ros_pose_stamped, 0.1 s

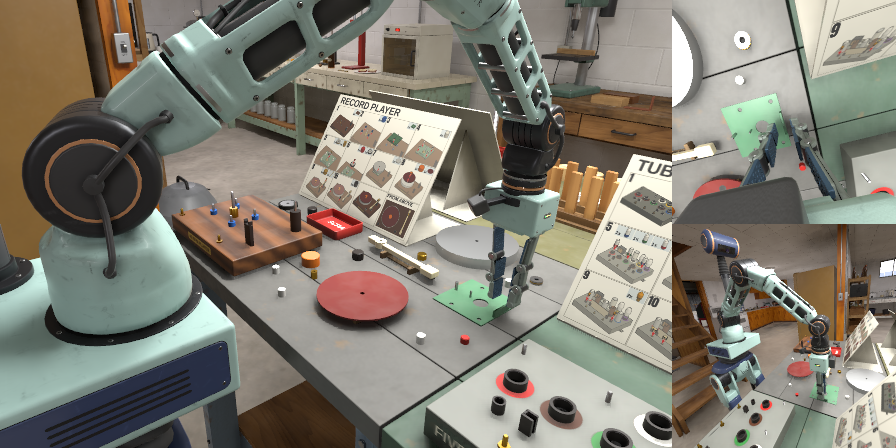R 601 -78 51, 0 0 -100, 0 -100 0, 25. Base. Camera -65 -474 487, 56 73 -40, 79 -61 0
pose: {position: {x: 0.6014, y: -0.0784, z: 0.0506}, orientation: {x: -1.000, y: 0.001, z: 0.001, w: 0.002}}
gripper: {position: 0.0248}
base: {forward: 0.0000, left: 0.0000, turn_left: 0.000}

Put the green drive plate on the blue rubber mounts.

pose: {position: {x: 0.6020, y: -0.0776, z: 0.0326}, orientation: {x: -1.000, y: 0.002, z: 0.000, w: 0.002}}
base: {forward: 0.0000, left: 0.0002, turn_left: 0.000}
